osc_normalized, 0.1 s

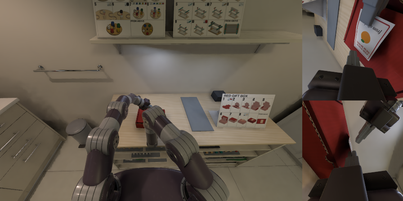R 527 -29 113, 98 -9 -18, 18 -1 98, 0. L 625 -19 126, 13 -73 -67, -12 66 -74, 0. Base. Camera 26 0 796, 72 0 -69, -1 -100 0

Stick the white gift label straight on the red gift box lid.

[0.001, -0.002, -0.009, 0.000, 0.000, 0.000, 1.00, 0.003, 0.000, -0.048, 0.000, 0.000, 0.000, 1.00, 0.000, 0.000, 0.000]
